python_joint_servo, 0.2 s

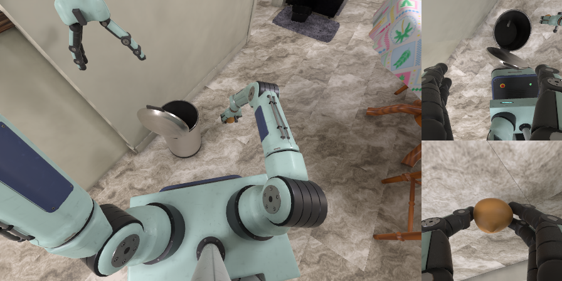R joints 11 89 -9 57 -32 23 -86, 729 -281 97, 21 0 -98, -1 100 0, 52, tips 0 -38 176, 15 37 178, -15 36 178. L joints -33 21 -25 80 -43 102 69, 566 216 802, 0 0 -100, 0 -100 0, 152, tips 0 92 177, 15 -91 178, -15 -91 178. Torso joints 101. Camera 33 -11 1167, 45 -8 -89, -17 -98 0
right.servo_j([0.197, 1.552, -0.148, 0.997, -0.551, 0.402, -1.496])
right.gripper.move(0.052)
right.move_thumb(0.000, -0.038, 0.176)
right.move_index(0.015, 0.037, 0.178)
right.move_middle(-0.015, 0.036, 0.178)
left.servo_j([-0.580, 0.360, -0.444, 1.402, -0.745, 1.773, 1.202])
left.gripper.move(0.152)
left.move_thumb(0.000, 0.092, 0.177)
left.move_index(0.015, -0.091, 0.178)
left.move_middle(-0.015, -0.091, 0.178)
torso.move(0.101)

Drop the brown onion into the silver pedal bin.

right.servo_j([0.156, 1.443, -0.155, 1.119, -0.558, 0.420, -1.492])
right.gripper.move(0.037)
right.move_thumb(0.000, -0.018, 0.171)
right.move_index(0.015, 0.020, 0.174)
right.move_middle(-0.015, 0.020, 0.175)
left.servo_j([-0.580, 0.359, -0.444, 1.403, -0.744, 1.772, 1.203])
